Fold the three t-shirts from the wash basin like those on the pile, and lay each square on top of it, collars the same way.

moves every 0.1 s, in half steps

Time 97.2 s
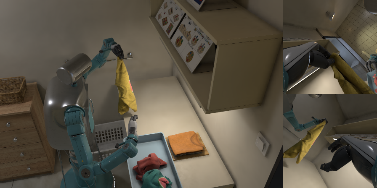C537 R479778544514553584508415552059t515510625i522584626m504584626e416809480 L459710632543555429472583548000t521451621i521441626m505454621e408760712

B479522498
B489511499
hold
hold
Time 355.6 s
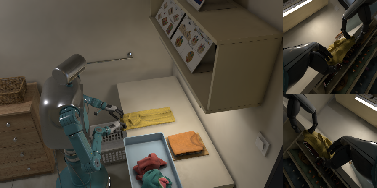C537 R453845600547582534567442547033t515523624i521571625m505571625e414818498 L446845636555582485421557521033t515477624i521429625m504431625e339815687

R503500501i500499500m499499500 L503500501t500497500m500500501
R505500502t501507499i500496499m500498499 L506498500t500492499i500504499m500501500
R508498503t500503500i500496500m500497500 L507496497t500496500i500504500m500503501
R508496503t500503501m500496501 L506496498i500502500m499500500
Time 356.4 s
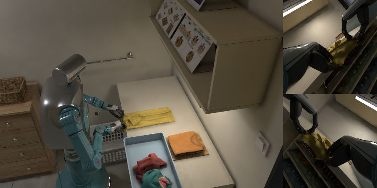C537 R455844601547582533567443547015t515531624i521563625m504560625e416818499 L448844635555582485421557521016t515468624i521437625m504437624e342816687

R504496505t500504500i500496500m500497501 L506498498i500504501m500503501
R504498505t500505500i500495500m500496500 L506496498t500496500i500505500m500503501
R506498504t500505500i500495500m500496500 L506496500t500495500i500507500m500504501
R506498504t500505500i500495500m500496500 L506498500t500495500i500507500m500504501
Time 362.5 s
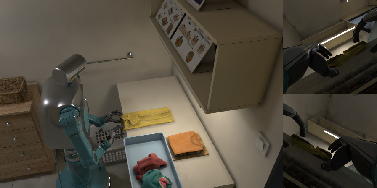C537 R454848600585509553507400505054t515512624i521581626m504582625e408826516 L448848635598509480491600501055t515488624i521418626m504418625e344827649

R502496499t500503500i500498500 L500496500t500497500i500502500
R502494499t500505500i500495500m500495500 L501496502t500495500i500505500m500505500e498500516
Rt500504500i500495500m500495500 L501494502t500496500i500509500m500510500
R500496500i500495500m500495500 L501494502t500496500i500505500m500505500e500498515
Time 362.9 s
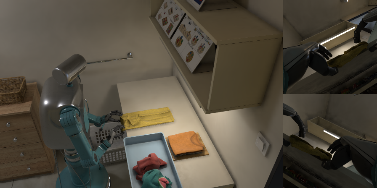C537 R455847600585509553507400505045t515517625i521577626m504577625e408826515 L448847635598509480491600502045t515483625i521423626m504423625e343827652

R500494500t500508500i500491500m500491500 L500494500t500492500i500506500m500508500
Rt500504500i500494500m500495500 L502494499t500491500i500506500m500505500e500500515
R500496500t500508500i500491500m500491500 L500496500t500489500i500512500m500511500
R501496502t500504500 L501496502t500496500i500507500m500506500e500498515
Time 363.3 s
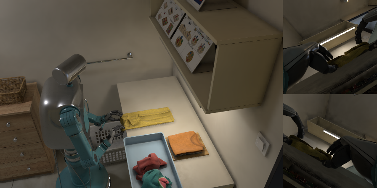C537 R455846600585509553507400505031t515523625i521568626m504570626e408826515 L449846635598509480491600502028t515474625i521432626m504432626e343827654

R501496502t500509500i500494500m500490500 L500494500t500493500i500507500m500506500
R500496500t500507500i500494500m500494500 L500494500i500506500m500506500e500498515
R502496499t500505500i500494500m500494500 L500496500i500507500
R502496499t500505500i500494500m500494500 L500496500t500495500i500507500m500506500e500500515
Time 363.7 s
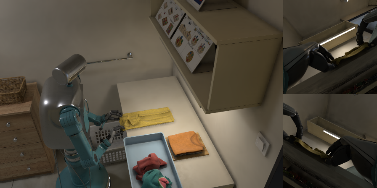C537 R455845601585509553507400505014t515532625i521561626m504561626e408826514 L449845635598509480491600502013t516468625i521440626m504440626e343827657

R500496500t500505500i500494500m500494500 L500496500t500495500i500507500m500506500
Rt500505500i500494500m500494500 Lt499494499i500507499m500506499
Rt500506500i500493500m500494500 Lt499494500i500508499m500506500
Rt500506499i500493499m500494499 Lt500494499i500507498m500506499
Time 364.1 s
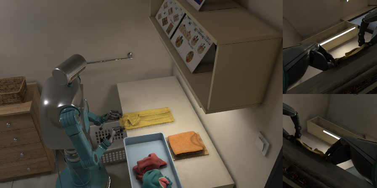C537 R455845600585509553507400505002t516537625i521554627m504554626e408826514 L449845635598509480491600502002t515464625i522447626m504446626e343827658

Rt500506499i500492498m500493499 Lt500494500m500506500
Rt500507499i500494498m500495499 Lt500495499i499503499m500503499
Rt500510497i499492497m501496498 Lt501489497i499507498m501504498
Rt501517494i498488495m501494496 Lt502482494i498511496m501507496
Rt501522492i498485494m501492495 Lt502479492i498514494m501508495
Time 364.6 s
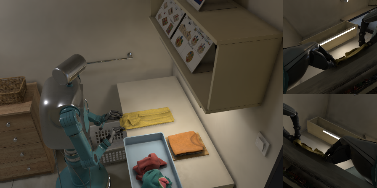C537 R455845601585509553507400505001t515537625i522552626m504552627e408826514 L448845635598509480491600502000t515463626i522449626m504447627e343827658

Lm500508496
hold
hold
Ri496488495
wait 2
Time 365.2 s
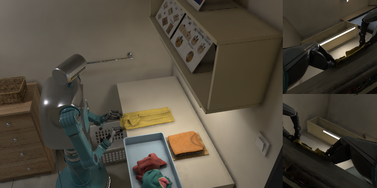C537 R455845601585509553507400505000t514538625i524550626m504552626e408826514 L448845635598509480491600502000t514463625i521448626m503447626e343827658

hold
R506476500499500507500 L503474503498500505500
R513452499497498514500 L508450503498500512500
R516444502497498519500 L512440504497500519500
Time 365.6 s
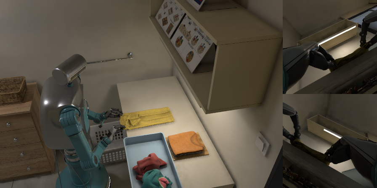C537 R456839600583515553514401506000t514538625i523550626m504552626e409825510 L450838636597514480486599501000t514463625i521448626m503448626e339825659

R515448505496500523500 L517446504496500523500
R517452506495500526500 L519450505495500526500
R520452507495500526500 L519452505495500526500
R522452506495500526500 L521452504495500526500
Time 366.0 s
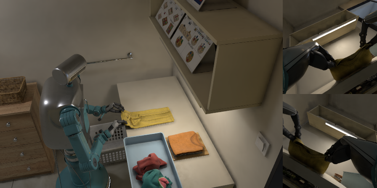C537 R460829602579532552532406509000t514538625i523549625m504552626e409822504 L454829637593531479468595498000t514462625i521448626m503448626e334823661

R522452506496500527500e508490488 L522454506494500528500
R528454506494500528500 L527456508495500530500
R533454508495500530500 L533456506495500530500
R538456508495500530500 L537458507495500530500
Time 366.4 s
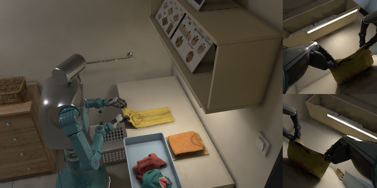C537 R465821603572548551549413512000t514538625i523549625m504552626e412821502 L459821638585547477450587495000t514462625i521449626m503448626e336823661

R539456510496500532500 L540458508493500531500
R539458510494500533500 L542460507494500533500
R541462511493500531500 L542462507496500532500
R541468511494500528500e562478525 L542466509496500527500e590518515
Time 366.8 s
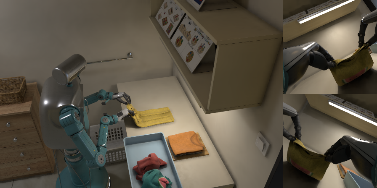C537 R473813605559564548566427516000t514538625i523549625m504551626e421818507 L467813639572564475432573491000t514462625i521449626m503448626e350828660

R542474509495500526500 L543470511495498526500
R543478511495500526500 L546476512495498526500e598504523
R545478510497500525500 L545476510496500523500
R547478509496500523500 L546478512496500523500e596486530
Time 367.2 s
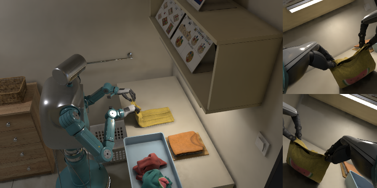C537 R483808607545577546580442518000t514539625i523549625m504551626e432813512 L477807642559576472419558489000t514462625i521449626m503448626e370829664

R545480510496500521500 L541478511496500523500
R526488507497500514500 L526486507498500516500
hold
hold
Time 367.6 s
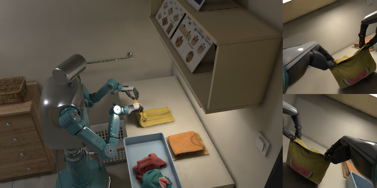C537 R487806608538581545584450519000t514539625i523549625m504551626e438809515 L481805643551581471414550488000t514462625i521449626m503448626e382826668

R500500500 L500500500
hold
hold
hold
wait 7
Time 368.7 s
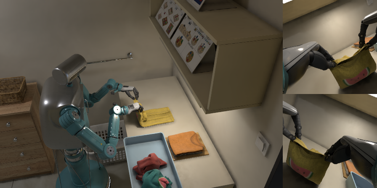C537 R487806608538581545584450519000t514539625i523549625m504551626e438809515 L481805643552581471414550488000t514462625i521449626m503448626e382826668

B502500500
B511500500
B526500500
B540501499
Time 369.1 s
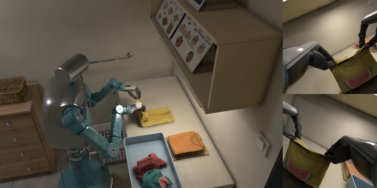C537 R492806609539581545584449519000t514539625i523549625m504551626e443809516 L485805644552581471415551488000t514462625i521449626m503448626e387826668

B550501499
R503500501 B555501499
B553500499
B546500499
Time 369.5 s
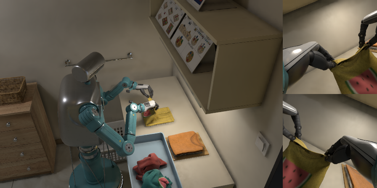C537 R518806614538581544584450519000t514539625i523549625m504551626e465809520 L512806648551581471414550488000t514462625i521449626m503448626e410826673

B534500500
B519501500
hold
hold
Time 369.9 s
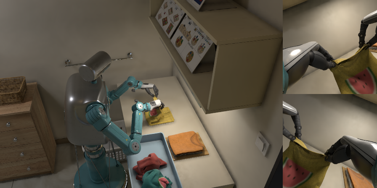C537 R525806615538581544584450519000t514539625i523549625m504551626e475809522 L519805650551581471414550488000t514462625i521449626m503448626e420826675

hold
hold
hold
hold
hold
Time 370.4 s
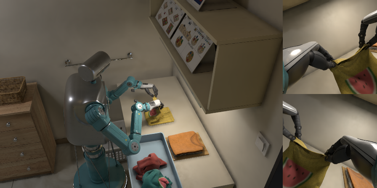C537 R524806615539581544584449519000t514539625i523549625m504551626e475809522 L518805650551581471414550488000t514462625i521449626m503448626e419826675

R519512505498500512500 L517514506498500512500
R537522511495500526500 L536528514495500526500
R545528514495500530500 L544534517495500530500
R541528511495500530500 L541532516495500530500
